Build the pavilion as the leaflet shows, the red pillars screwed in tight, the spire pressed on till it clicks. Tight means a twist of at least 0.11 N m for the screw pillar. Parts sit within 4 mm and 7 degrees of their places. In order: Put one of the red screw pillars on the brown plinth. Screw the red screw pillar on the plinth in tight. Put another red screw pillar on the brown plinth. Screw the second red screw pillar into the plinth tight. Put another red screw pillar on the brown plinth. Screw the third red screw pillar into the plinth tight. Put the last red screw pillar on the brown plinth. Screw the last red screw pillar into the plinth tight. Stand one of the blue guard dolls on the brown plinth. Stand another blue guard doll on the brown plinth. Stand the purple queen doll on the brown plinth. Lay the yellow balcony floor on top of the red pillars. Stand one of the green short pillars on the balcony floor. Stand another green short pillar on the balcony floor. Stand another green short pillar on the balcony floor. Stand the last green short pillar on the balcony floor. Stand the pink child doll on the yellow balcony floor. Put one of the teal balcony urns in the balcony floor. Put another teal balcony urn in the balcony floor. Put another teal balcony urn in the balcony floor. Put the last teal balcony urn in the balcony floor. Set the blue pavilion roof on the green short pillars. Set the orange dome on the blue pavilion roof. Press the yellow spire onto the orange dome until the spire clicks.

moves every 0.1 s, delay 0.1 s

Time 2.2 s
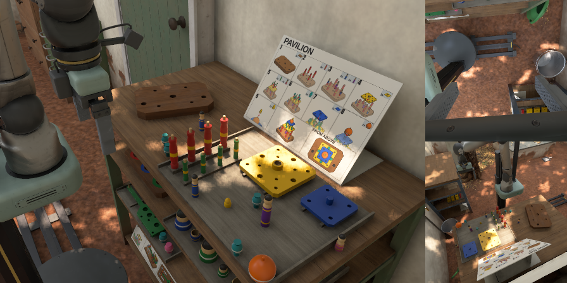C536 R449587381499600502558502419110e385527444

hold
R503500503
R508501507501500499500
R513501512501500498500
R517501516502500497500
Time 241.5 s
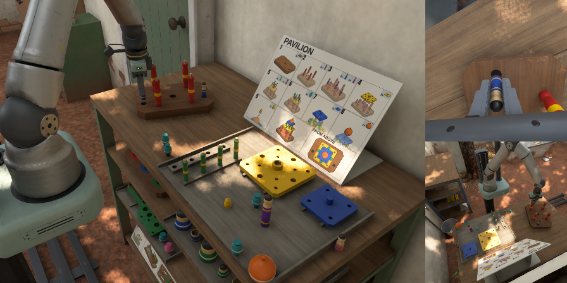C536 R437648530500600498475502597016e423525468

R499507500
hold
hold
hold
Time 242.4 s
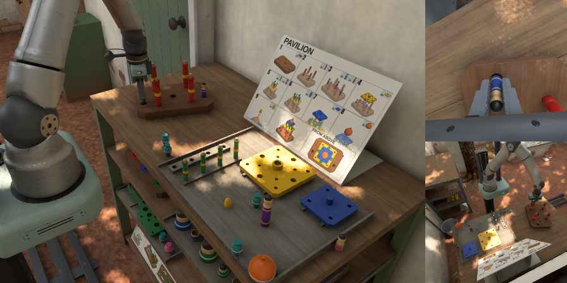C536 R436651530500600498475502597016e424526469

R501503500
R500503500
hold
R500503500
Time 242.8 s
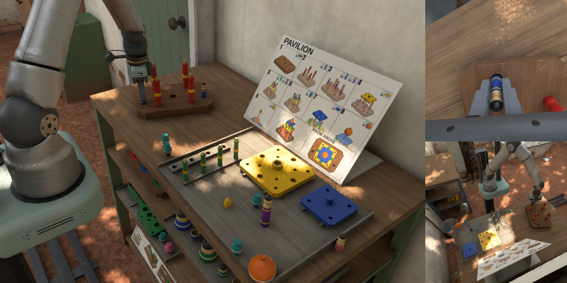C536 R437652530500600499475502597016e424527470

hold
hold
hold
hold
R500501500
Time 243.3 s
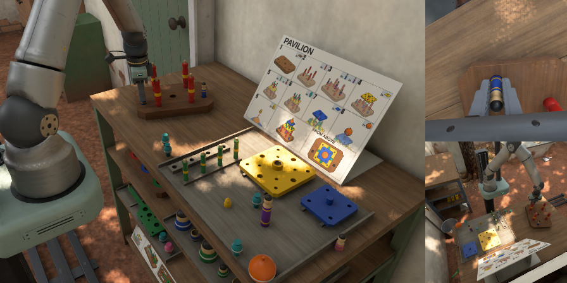C536 R436653530500600498475502597016e424527470

hold
R500502500
R500503500
R500503500
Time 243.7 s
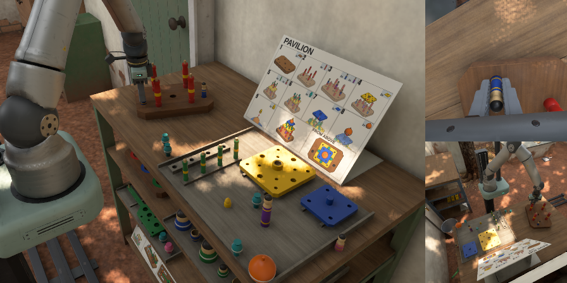C536 R436654530500600498475502597016e424527471

R500502500
R500502500
hold
hold
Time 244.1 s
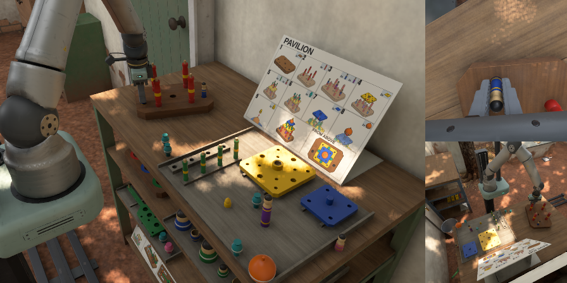C536 R436655530500600498475502597016e424528471

hold
R500500500500500500518
hold
hold
hold
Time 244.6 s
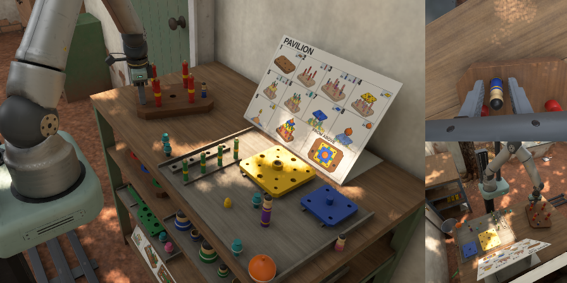C536 R436655530500600498475502597034e424528471

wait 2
R500494500
R500486500500500500505
R500478500
R500473501
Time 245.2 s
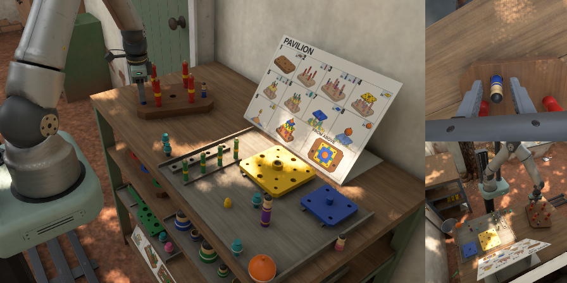C536 R436651530500600498475502597039e424527470

R500465500
R500459499
R502457495500501500500e490483476
R507461489500504500503
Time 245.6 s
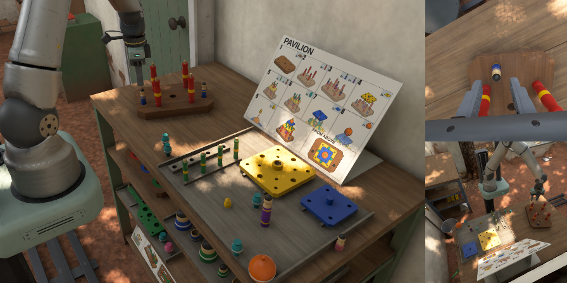C536 R436634530501600499475501597039e422520462

R514472478500509500500
R521484469499513500500
R524493466499514500500
R526498466500515500504
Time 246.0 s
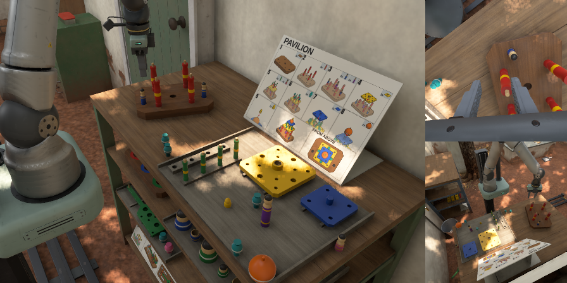C536 R444624519500600498490502599042e419514450

R526499465500516500500
R525499464500516500500
R526499464500515500500
R528500464499515500503
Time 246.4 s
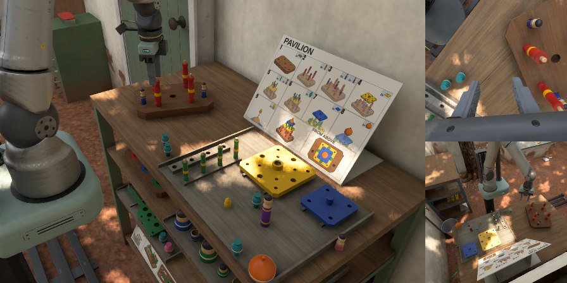C536 R455623504500600499513501599046e420511441

R527500464499516500500
R526501463500516500500
R525500463500515500500
R525500463500515500504
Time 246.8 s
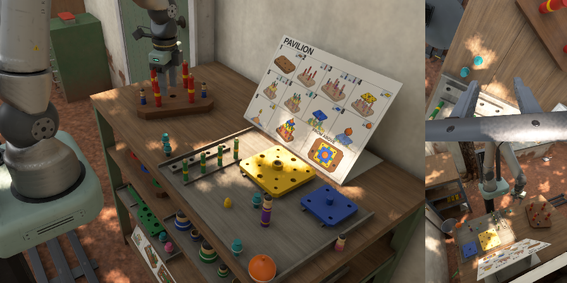C536 R468623488499600499537501593049e421509435

R524500464500516500500
R525500464500516500500
R524501463499516500500
R524501463499515500504
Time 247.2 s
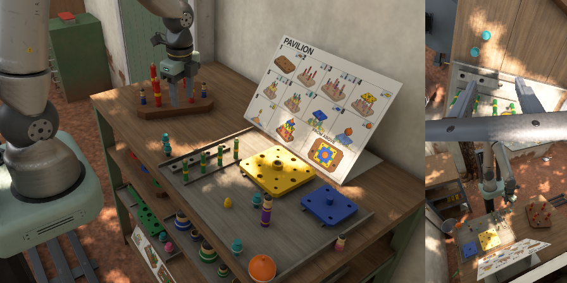C536 R479623472499600499558501582053e422508430

R524499464500515500500
R525498464500516500500
R526499463499516500500
R527499462499515500503e510503501
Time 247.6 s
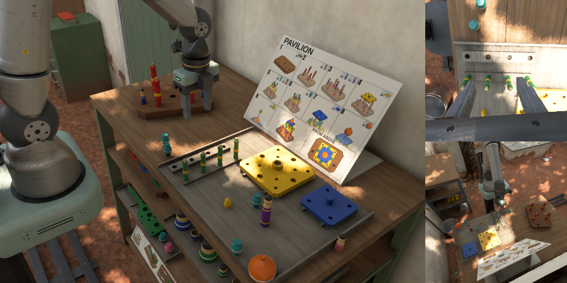C536 R490623456498600499576502565057e425508427

R526500462500515499500
R524501463500515499500
R524502463500516500500
R525501463500516500504
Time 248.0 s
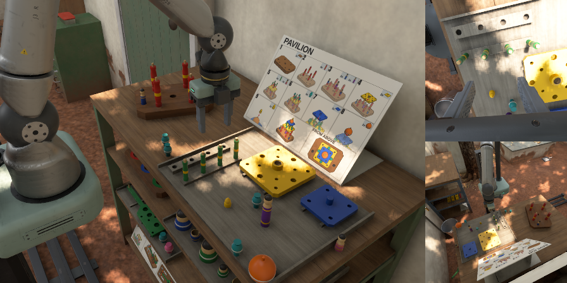C536 R502623440499600500589501546060e430509427

R526500463499516500500
R527499464499515500500
R526500465500515500500
R526501463500515500504
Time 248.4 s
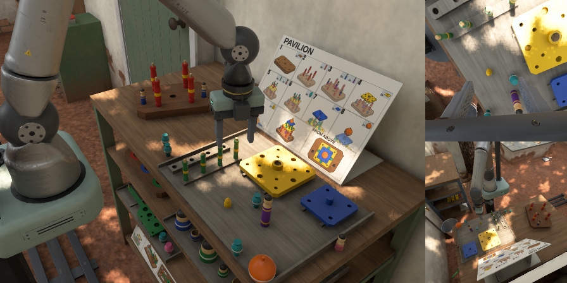C536 R514623424498600500597502523064e438512427

R526502461500516500500
R527503462500516499500
R525504465500516499500
R521506469500516500500e524514499
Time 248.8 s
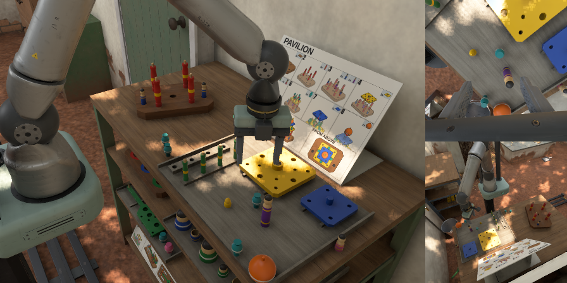C536 R525624408498600500600502499068e449517425

R514514480499515500500
R506522492499512500505
R502521498500509499500
R500516500500506499500
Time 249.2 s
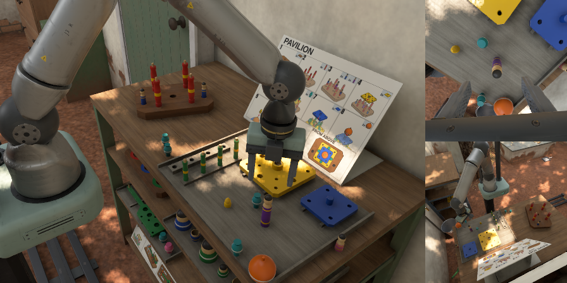C536 R531631400498600500598502479073e458523425

R499509501500503500497
hold
hold
hold
R500500500
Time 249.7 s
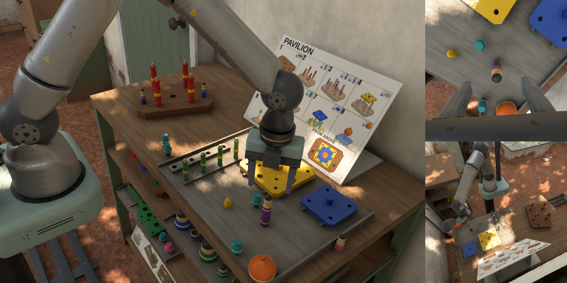C536 R531634401498600501597502475070e460524426

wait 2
R500504500500500500497
R500508499500500500496
R500514498500500500496
R500518498500500500496
R500522499500500500496
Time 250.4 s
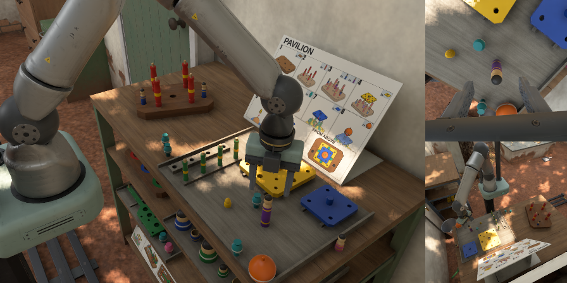C536 R531638400498600501597502475064e462526425

R500525499500500500496
R499524499500500500496
R500521500500500499496
R501515500500500499496
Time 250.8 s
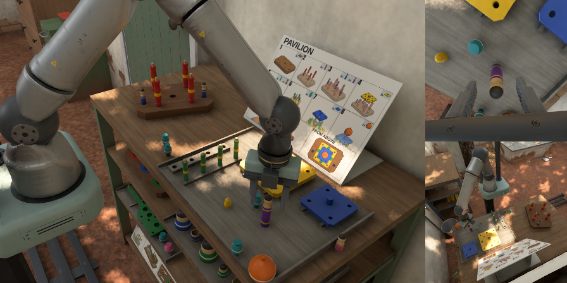C536 R530648400498600501597502475056e467530425

R501511500500500500496
R501506499500500500496
R500502499500500500496
R500500500500500500496
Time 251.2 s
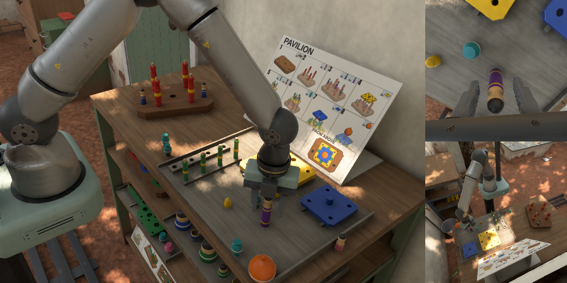C536 R531653400498600501597502475048e470532424

R500500500500500500496
R500500500500500500496
R499499500500500500496
R500499500500500500496
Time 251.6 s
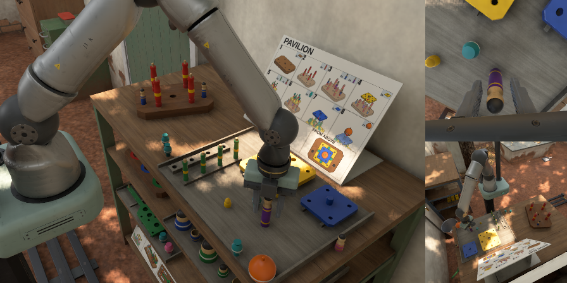C536 R531653399498600501597502475040e470532424

R500500500500500500496
R500501500500500500496
R500500500500500500496
R500500500500500500496
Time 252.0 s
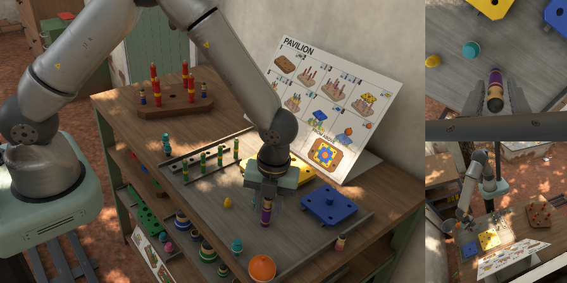C536 R531653400498600501597502475032e470532424

R500500500500500500496
R500500500500500500496
R500500500500500500496
R500500500500500500496
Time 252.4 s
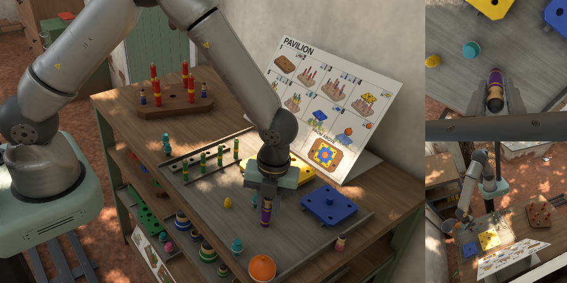C536 R531653400498600501597502475024e470532424

R500500500500500500496
R500500500500500500496
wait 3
R500493500
R499486500
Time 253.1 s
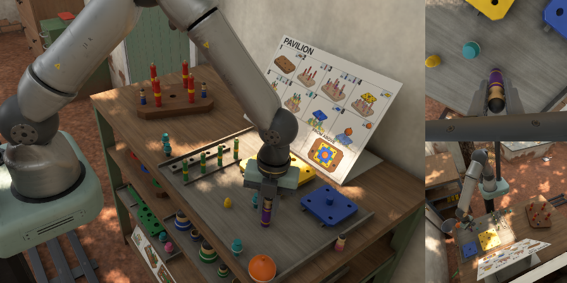C536 R531653399498600501597502475020e470532424

R499480501e490491505
R500474501
R501465501
R500458499
